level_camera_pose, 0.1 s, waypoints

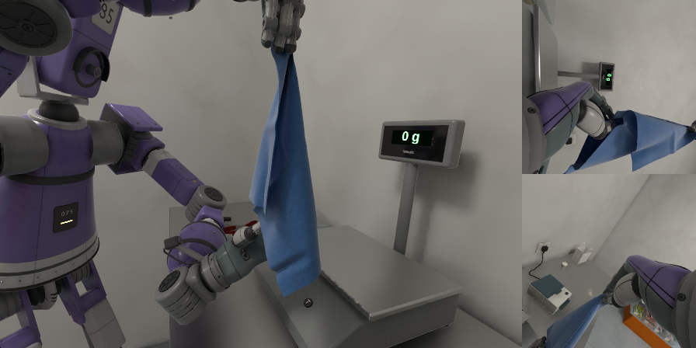R 26 -107 312, 14 96 -23, 50 -28 -82, 0, tips 14 41 125, 18 52 126, 3 48 125, -12 47 122. L 38 127 359, 51 -73 -46, -67 0 -74, 0, tips 16 -42 121, 21 -55 124, 4 -58 123, -13 -57 122. Camera 1290, 1 17 98, 100 -4 0
R506473328514596477550472418000t500500500i500500500m500500500r500500500 L509532340551427454433500426000t500500500i500500500m500500500r500500500

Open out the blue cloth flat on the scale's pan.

R506473328515596477551472419000t503523490i501483493m502494496r500501500 L509531340551427454432500426003t500504501i500501501m500499501r500502500
